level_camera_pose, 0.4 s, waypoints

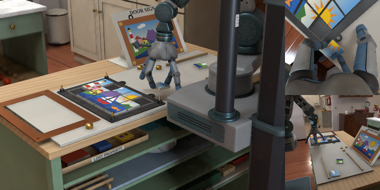R 54 619 1606, -9 99 -7, 74 11 66, 51, tips 0 -34 157, 97 0 156, 0 36 157, -97 0 156. Base. Camera 1493, -1 38 92, 100 2 0
R513655651491599493574511566051t500500500i500500500m500500500r500500500 B500500500

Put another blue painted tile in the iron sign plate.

R499656641489599491576514563036t500505498m500491497
